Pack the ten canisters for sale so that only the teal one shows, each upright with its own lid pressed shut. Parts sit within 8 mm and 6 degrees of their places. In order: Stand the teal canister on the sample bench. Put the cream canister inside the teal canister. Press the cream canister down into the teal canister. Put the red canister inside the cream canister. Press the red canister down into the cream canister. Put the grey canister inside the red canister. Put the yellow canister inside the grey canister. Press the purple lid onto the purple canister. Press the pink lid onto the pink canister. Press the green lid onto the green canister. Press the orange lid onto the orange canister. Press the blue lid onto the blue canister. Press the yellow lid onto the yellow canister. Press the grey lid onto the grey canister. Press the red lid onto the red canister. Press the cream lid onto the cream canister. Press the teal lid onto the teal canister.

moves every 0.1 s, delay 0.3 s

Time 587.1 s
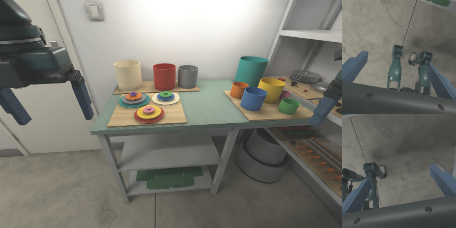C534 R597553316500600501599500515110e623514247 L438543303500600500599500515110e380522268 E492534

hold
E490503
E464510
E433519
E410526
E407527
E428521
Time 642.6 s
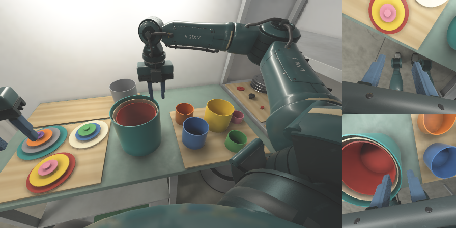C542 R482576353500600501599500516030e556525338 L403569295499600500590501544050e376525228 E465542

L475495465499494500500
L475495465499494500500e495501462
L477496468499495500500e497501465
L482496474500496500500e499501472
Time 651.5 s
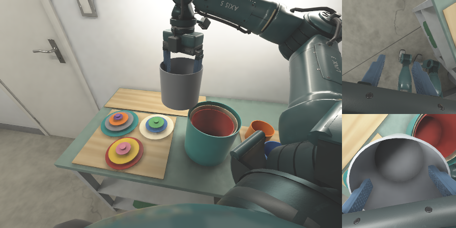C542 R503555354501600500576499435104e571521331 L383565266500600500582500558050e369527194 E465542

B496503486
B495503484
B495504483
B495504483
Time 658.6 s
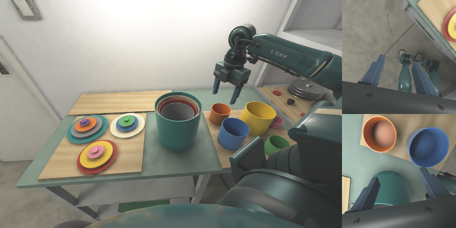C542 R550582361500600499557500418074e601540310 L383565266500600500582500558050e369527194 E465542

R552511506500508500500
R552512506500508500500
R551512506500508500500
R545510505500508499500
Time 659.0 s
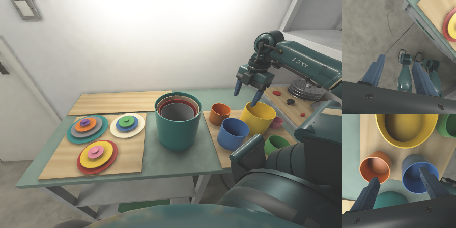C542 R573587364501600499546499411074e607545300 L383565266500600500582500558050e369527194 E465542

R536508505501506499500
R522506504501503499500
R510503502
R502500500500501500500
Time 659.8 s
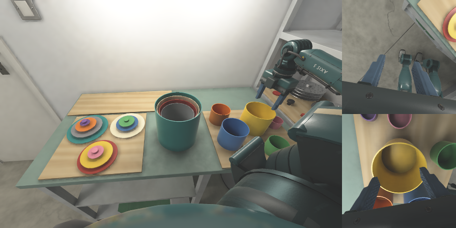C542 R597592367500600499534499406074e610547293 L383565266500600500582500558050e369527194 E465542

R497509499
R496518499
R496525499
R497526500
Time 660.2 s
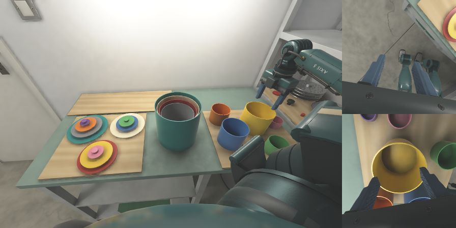C542 R597592367500600500534500406074e610547293 L383565266500600500582500558050e369527194 E465542

R499521500e500503499
R500513500500499500526
hold
R500501500500500500500
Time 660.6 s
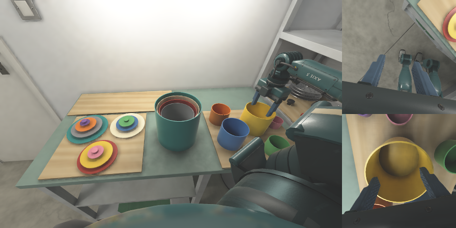C542 R595603366501600499534499406074e611547293 L383565266500600500582500558050e369527194 E465542

R500499500
hold
hold
hold
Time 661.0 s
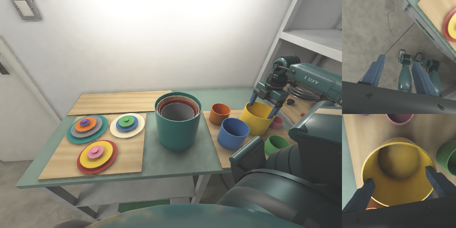C542 R596605366501600499534499406096e610548293 L383565266500600500582500558050e369527194 E465542

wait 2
Re501492499
Re501486501
Re501484501
Re501487500
Re501489501
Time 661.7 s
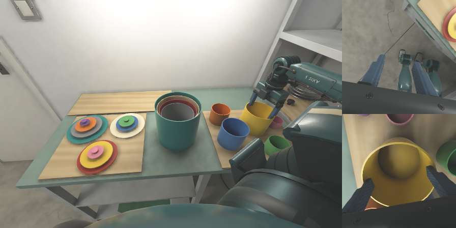C542 R596605366500600499534499406097e611547293 L383565266500600500582500558050e369527194 E465542

Re499488501 Le500500501
Re499487501
Re498488502
Re498487503
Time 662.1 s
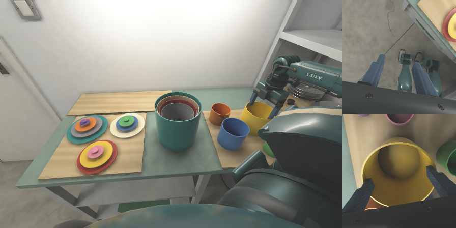C542 R595605366500600499534499406097e611541293 L383565266500600500582500558050e369527194 E465542

Re498487502
Re498486501
Re498488501
Re498489501
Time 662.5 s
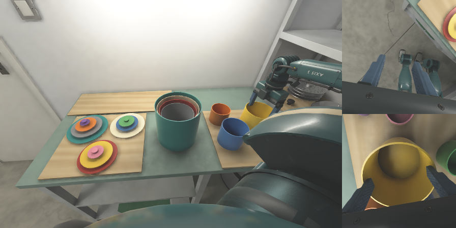C542 R595605366501600499534499406097e610536294 L383565266500600500582500558050e369527194 E465542

Re497488503
Re496486504
Re496486503
Re496486502
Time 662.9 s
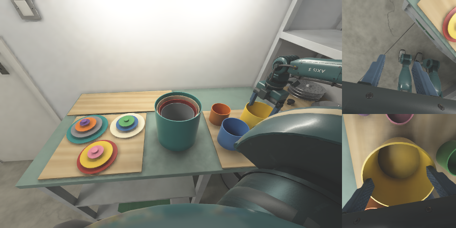C542 R595605366500600499534499406097e609530295 L383565266500600500582500558050e369527194 E465542

Re495486503
R499490499e495483501
R499475499e497484497
R495460500
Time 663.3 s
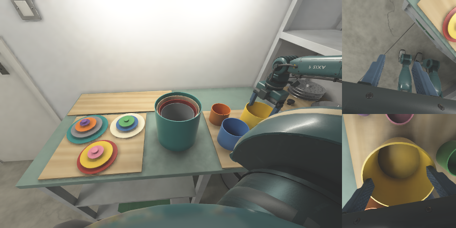C542 R596605366500600499534499406097e607525297 L383565266500600500582500558050e369527194 E465542

R488451500500499500500
R480448500
R474448499
R466455498500499500500
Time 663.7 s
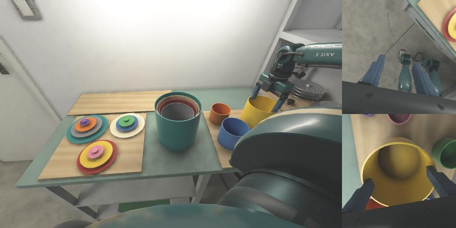C542 R594593366501600499534499406097e606518296 L383564266500600500582500558050e369527194 E465542

R459463497500498500500
R453470496500497501500
R451474495
R450476494500498500500
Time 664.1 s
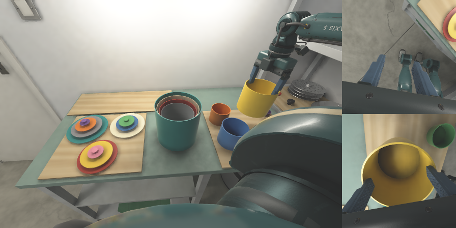C542 R582572366501600499536499407097e605514294 L383564266500600500582500558050e369527194 E465542

R450476494500498500500
R450478495500498501500
R449481495500497501500
R447486494
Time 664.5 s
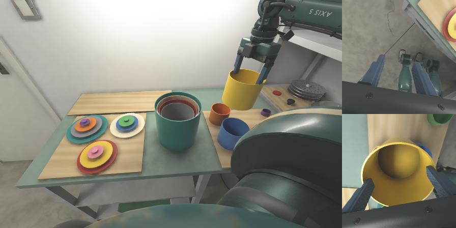C542 R561561363501600499539499408097e603515300 L383564266500600500582500558050e369527194 E465542

R445492492500497501500
R444496491500497501500
R444497491500497501500
R444498493501498501500
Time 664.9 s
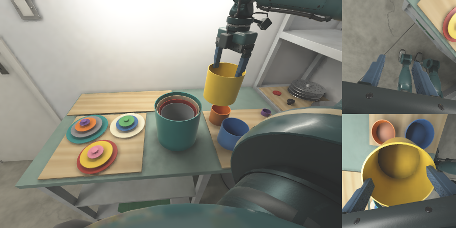C542 R539554360501600499542498409097e594508307 L383564266500600500582500558050e369527194 E465542

R443499493501498501500
R449499494500497501500
R460498496
R476498498
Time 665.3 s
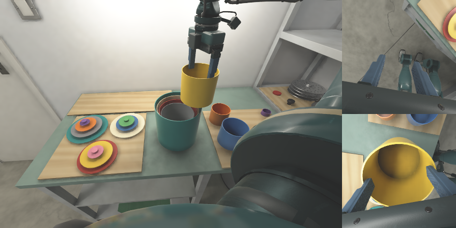C542 R516554356501600499545499411097e579496313 L383564266500600500582500558050e369527194 E465542

R490498500
hold
hold
hold
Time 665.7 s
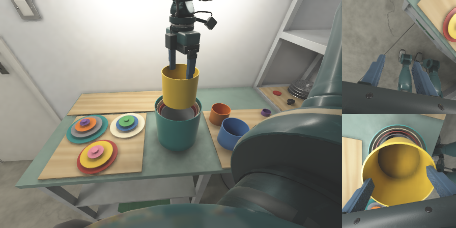C542 R502553354501600498547498412097e566490316 L383565266500600500582500558050e369527194 E465542

hold
hold
R501499500
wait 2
R500502500
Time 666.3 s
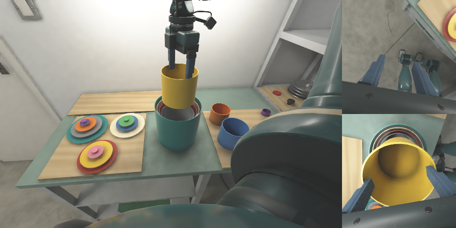C542 R502553355500600499547499412097e565490316 L383564266500600500582500558050e369527194 E465542

R500513501
R501525501
R501535501
R500538499
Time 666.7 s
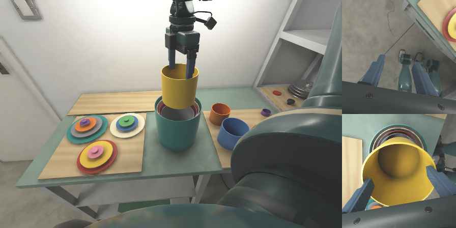C542 R502554355500600499547499412097e566490316 L383565266500600500582500558050e369527194 E465542

R500540499
R500539500
R500539500
R500538501
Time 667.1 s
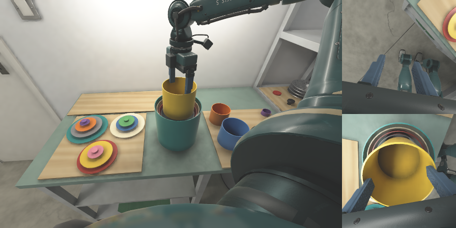C542 R502569355500600499547499412097e565493319 L383564266500600500582500558050e369527194 E465542

R500538500e492514513
R499538500e492514513
R499537500
R500533500
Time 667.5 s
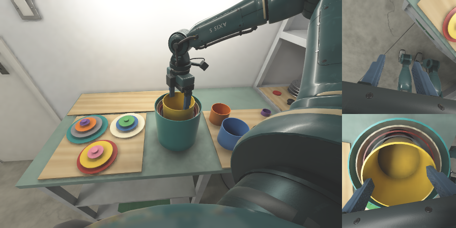C542 R502586355500600499547499412097e563498324 L383564266500600500582500558050e369527194 E465542

R501525500
R501515500
R500507500
R500502500
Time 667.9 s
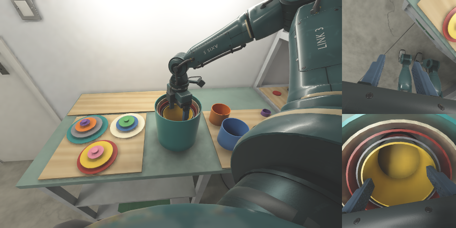C542 R502601355501600499547499412097e559504329 L383565266500600500582500558050e369527194 E465542

hold
R500500500500500500490
R500500500500500500490
R500500500500500500490
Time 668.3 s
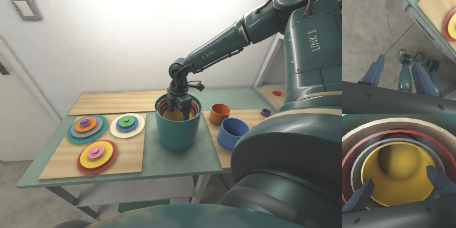C542 R502604355501600499547499412097e558505330 L383565266500600500582500558050e369527194 E465542

hold
hold
hold
hold
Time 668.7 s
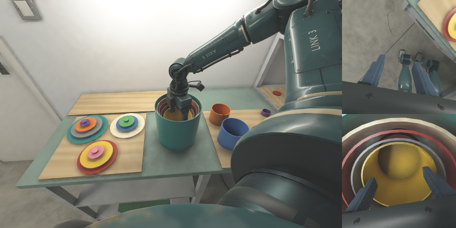C542 R502604355501600499547499412085e558505330 L383565266500600500582500558050e369527194 E465542

hold
R499500500
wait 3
R500485500
R500468501
R499454500
R499450499
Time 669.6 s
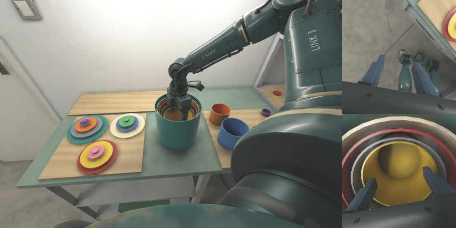C542 R502604355501600499547499412085e557505330 L383565266500600500582500558050e369527194 E465542

R499456499
R500467499
R500483500
R500494500
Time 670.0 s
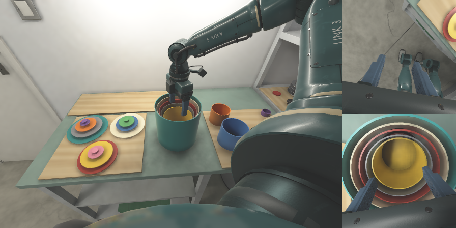C542 R502587355500600499547499412085e562499325 L383565266500600500582500558050e369527194 E465542

hold
R500500500501500500500
hold
hold
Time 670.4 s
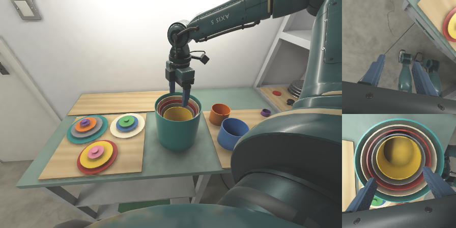C542 R502578355500600499547499412085e564497322 L383565266500600500582500558050e369527194 E465542

B500500501
B503504509
B509510523
B515518540
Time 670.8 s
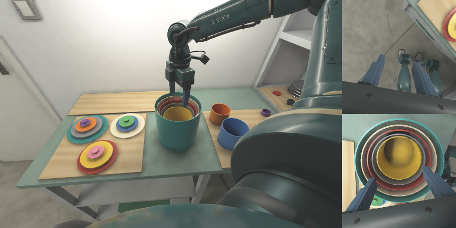C542 R502578355500600500547500412085e564496322 L383565266500600500582500558050e369527194 E465542

B519524555
B522529565
B524531570
B524531569
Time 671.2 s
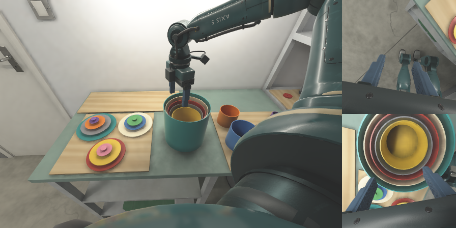C542 R501578355500600500547500412085e563496322 L383565266500600500582500558050e369527194 E465542

B522528564
B519524555
B515518542
B509511526
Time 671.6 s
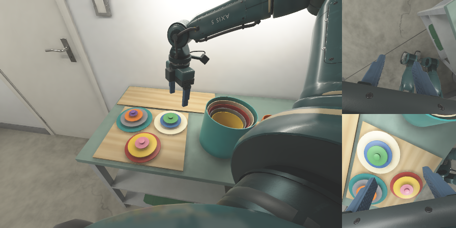C542 R502578355501600500547500412085e564496322 L383565266500600500582500558050e369527194 E465542

B503504510
hold
hold
hold
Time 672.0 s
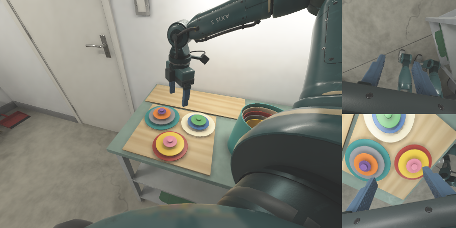C542 R502578355501600500547500412085e564496322 L384565266501600500582500558050e370527194 E465542

hold
R500500500
hold
hold
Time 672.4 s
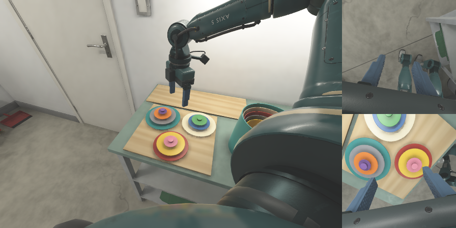C542 R502578355500600500547500412085e564496322 L383565266500600500582500558050e369527194 E465542

hold
R501499501
R504497502501501500500
R507495504501503501500
R511493506501504501500
R514491508502504501500
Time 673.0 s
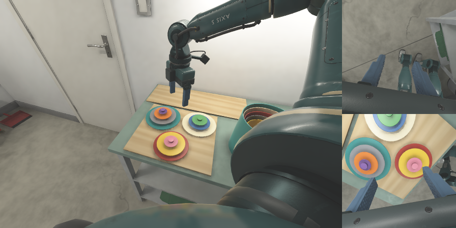C542 R502578355500600500547500412085e564496322 L383565266500600500582500558050e369527194 E465542

R518489509502505502500e516499491
R521489510502506502500e518499489
R523488510502507503500e521502488
R525488509502508503500e524505487
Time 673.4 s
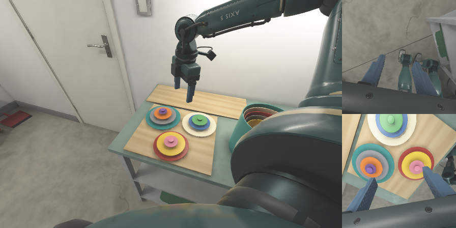C542 R507575358499600503542503409085e568497320 L383565266500600500582500558050e369527194 E465542

R527488508502509504500e525506486
R528489507501509504500
R527491506501508505500
R526493505500508506500
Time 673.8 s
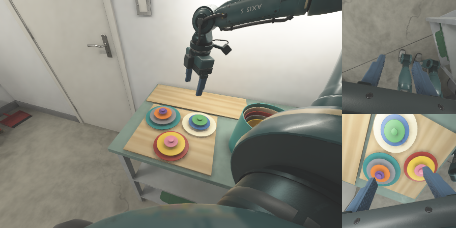C542 R517569362494600506532507405085e577497315 L383565266500600500582500558050e369527194 E465542

R525496502499508507500
R522499501499507507500
R517501499498506508500
R512503499498505508500e519527493
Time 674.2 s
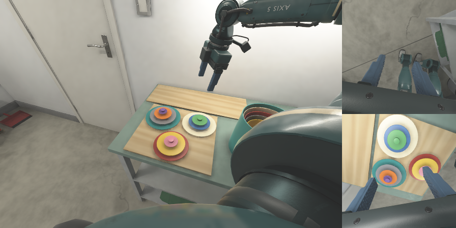C542 R528566365486599508519510402085e589503310 L383565266500600500582500558050e369527194 E465542

R507506498497503508500e516530496
R502507497497501508500e512533500
R496507496497500508500e509534502
R489507496497499509500e505533505
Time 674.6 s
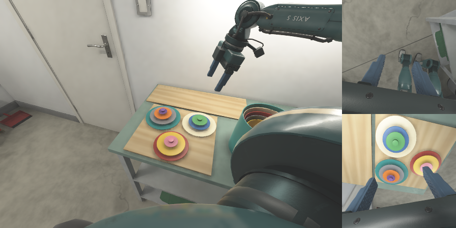C542 R535567364475597507510509401085e599514305 L383565266500600500582500558050e369527194 E465542

R484507496497497508500e500531509
R481507496497494506500e496530513
R480512495497492503500e491528517
R479517495497489500500e486528519
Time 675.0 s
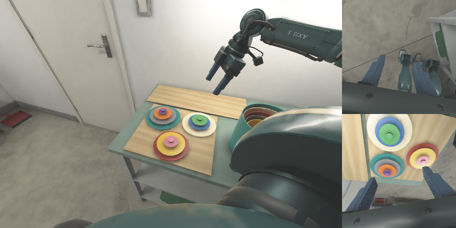C542 R532570363463593502510506401085e603528306 L383565266500600500582500558050e369527194 E465542

R478520495498487497500e482525522 Le501499500
R476518496500486495500e479521523
R474513496502485493500e475515525
R474510496502485492500e475509523
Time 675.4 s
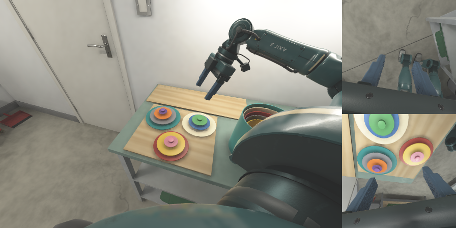C542 R524575361460591492523502403085e599540312 L383565266500600500582500558050e369527194 E465542

R476506497503485492500e474503522
R477503498504486492500e474501520
R479500499505487492500e475498518
R482498499506488492500e476494516
